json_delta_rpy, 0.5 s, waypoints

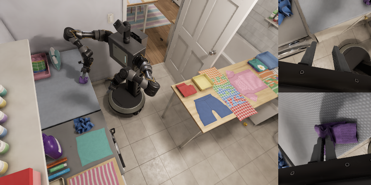R 493 -175 905, 54 8 -84, -72 -47 -51, 6. L 466 220 1070, 35 -36 -86, -80 -59 -9, 38. Base. Camera 924 897 2238, -45 -34 -83, -70 71 9

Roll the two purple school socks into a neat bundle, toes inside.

{"right": {"position": {"x": -20.7, "y": -14.2, "z": -16.8}, "rotation": {"roll": 10.9, "pitch": 0.6, "yaw": 0.4}, "grip": 0.04}, "left": {"position": {"x": 0.1, "y": -0.1, "z": 0.1}}}
